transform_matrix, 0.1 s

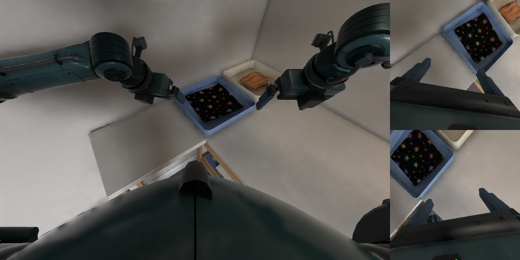R 410 -238 975, 37 1 -93, 0 -100 -1, 110. L 471 96 955, 52 -23 -82, -31 -95 7, 110. Base. Head 0 52. Camera 105 0 1250, 62 0 -78, 0 -100 0
right matrix: 0.927 -0.001 0.374 0.410 -0.004 -1.000 0.007 -0.238 0.374 -0.008 -0.927 0.975; gripper: 0.110
left matrix: 0.798 -0.312 0.516 0.471 -0.219 -0.947 -0.233 0.096 0.562 0.073 -0.824 0.955; gripper: 0.110
base: 0.000 0.000 0.000
head: 0.001 0.900

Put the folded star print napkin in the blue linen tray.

done
